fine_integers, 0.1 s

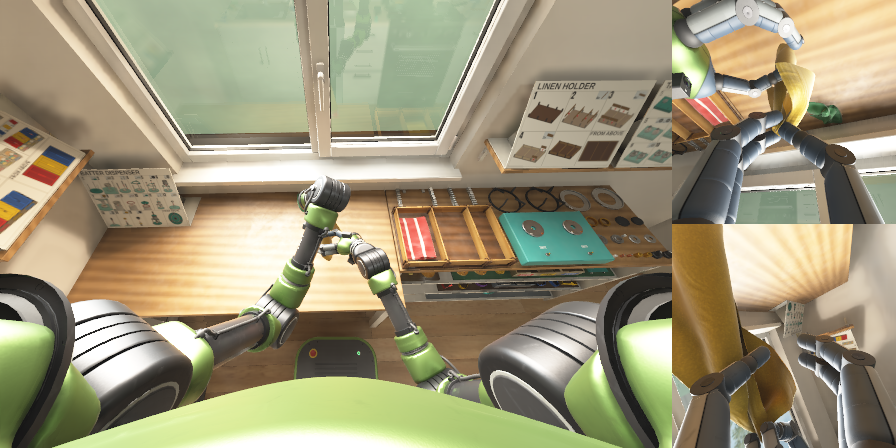R 476 57 1067, 31 87 -38, -86 43 29, 30, tips 0 -24 145, 12 23 147, -12 23 147. L 529 46 1147, 26 -14 -96, 39 92 -3, 0, tips 0 2 142, 12 -10 148, -12 -10 147. Base. Head 0 58. Camera 102 -1 1779, 53 0 -85, 0 -100 0
47604,5704,106703,-9232,18838,9816,2997,0,-2408,14515,1152,2297,14675,-1151,2301,14668,52914,4580,114692,5642,27988,-1276,0,0,247,14217,1151,-1006,14751,-1152,-967,14745,0,0,0,-13,10129

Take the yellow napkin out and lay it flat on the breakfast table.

47758,5951,108041,-8779,18968,9565,3033,0,-2434,14522,1151,2312,14695,-1152,2314,14676,52913,4568,114704,5642,27987,-1275,0,0,38,14158,1151,-781,14676,-1152,-779,14679,7,-5,0,-11,10128
